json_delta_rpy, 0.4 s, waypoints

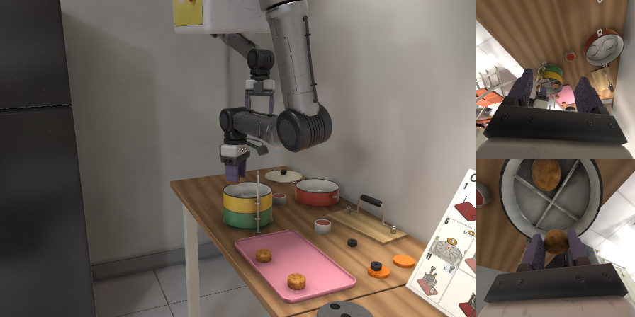R 61 53 143, 0 0 -100, -76 -66 0, 39. L 233 252 303, -8 -12 -99, 82 -57 0, 70. Base. Camera -415 -1140 562, 36 89 -27, 93 -38 -1

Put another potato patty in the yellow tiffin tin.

{"right": {"position": {"x": -0.3, "y": -1.0, "z": -5.0}, "rotation": {"roll": 0.2, "pitch": 0.0, "yaw": -0.1}, "grip": 0.39}, "left": {"position": {"x": 0.1, "y": 0.4, "z": -0.4}, "rotation": {"roll": -0.1, "pitch": -0.1, "yaw": -0.2}}, "base": {"forward": 0.1, "left": 0.0, "turn_left": 0.0}}
